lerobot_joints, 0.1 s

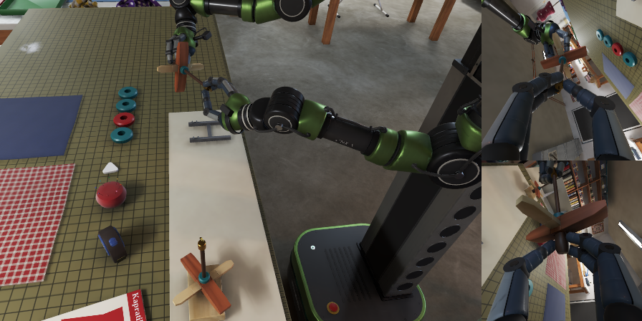R joints 26 41 45 43 -106 -88, 672 -274 233, 25 96 -10, 30 2 95, 13, tips 0 -16 145, 12 15 145, -12 13 146. L joints -23 3 99 14 -44 -60, 594 -114 242, 48 -88 0, 53 29 -80, 1, tips 0 10 145, 12 -6 146, -12 -10 146. Torso joints 761. Base. Camera 638 618 712, -13 -71 -70, -99 14 4
{"right_j1.pos": 25.6, "right_j2.pos": 41.2, "right_j3.pos": 45.4, "right_j4.pos": 42.7, "right_j5.pos": -105.8, "right_j6.pos": -88.1, "right_grip.pos": 10, "right_thumb_x.pos": 0.0, "right_thumb_y.pos": -16.1, "right_thumb_z.pos": 144.9, "right_index_x.pos": 11.5, "right_index_y.pos": 14.9, "right_index_z.pos": 145.0, "right_middle_x.pos": -11.5, "right_middle_y.pos": 13.2, "right_middle_z.pos": 146.1, "left_j1.pos": -23.4, "left_j2.pos": 2.8, "left_j3.pos": 98.9, "left_j4.pos": 13.9, "left_j5.pos": -43.5, "left_j6.pos": -60.2, "left_grip.pos": 1, "left_thumb_x.pos": 0.0, "left_thumb_y.pos": 9.8, "left_thumb_z.pos": 144.6, "left_index_x.pos": 11.5, "left_index_y.pos": -6.2, "left_index_z.pos": 146.3, "left_middle_x.pos": -11.5, "left_middle_y.pos": -10.3, "left_middle_z.pos": 145.7, "t1.pos": 761.2, "forward.pos": 0.0, "left.pos": 0.0, "turn_left.pos": 0.0}

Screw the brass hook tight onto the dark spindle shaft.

{"right_j1.pos": 25.6, "right_j2.pos": 41.2, "right_j3.pos": 45.5, "right_j4.pos": 42.7, "right_j5.pos": -105.8, "right_j6.pos": -88.1, "right_grip.pos": 0, "right_thumb_x.pos": 0.0, "right_thumb_y.pos": -1.1, "right_thumb_z.pos": 139.2, "right_index_x.pos": 11.5, "right_index_y.pos": 2.1, "right_index_z.pos": 140.1, "right_middle_x.pos": -11.5, "right_middle_y.pos": 0.7, "right_middle_z.pos": 141.1, "left_j1.pos": -24.9, "left_j2.pos": 0.9, "left_j3.pos": 95.7, "left_j4.pos": 0.5, "left_j5.pos": -18.8, "left_j6.pos": -75.1, "left_grip.pos": 0, "left_thumb_x.pos": 0.0, "left_thumb_y.pos": 4.4, "left_thumb_z.pos": 142.6, "left_index_x.pos": 11.5, "left_index_y.pos": -4.4, "left_index_z.pos": 145.6, "left_middle_x.pos": -11.5, "left_middle_y.pos": -3.3, "left_middle_z.pos": 142.9, "t1.pos": 761.2, "forward.pos": -0.1, "left.pos": 0.0, "turn_left.pos": 0.0}
